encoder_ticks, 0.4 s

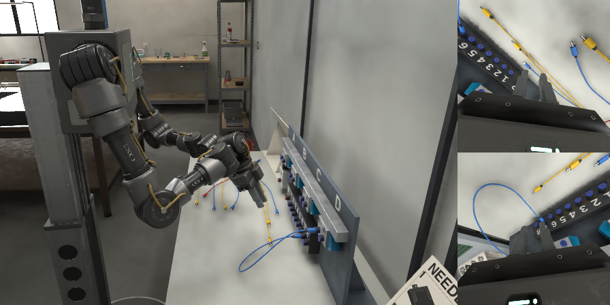R joints 17 11 -26 107 -25 -100 82, 527 -192 181, 43 -20 -88, 52 85 6, 24. L joints 16 12 -51 99 2 -67 74, 510 39 115, 57 -20 -79, -23 89 -39, 24. Torso joints 931. Base. Camera 265 -1132 731, 15 92 -37, 99 -16 0
2237,2174,1751,3267,1762,907,2984,24,2228,2190,1469,3171,2066,1280,2889,24,931,0,0,2048

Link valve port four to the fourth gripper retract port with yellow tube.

2302,2165,1665,3107,1840,923,3164,24,2228,2190,1469,3171,2066,1280,2889,24,931,0,0,2048
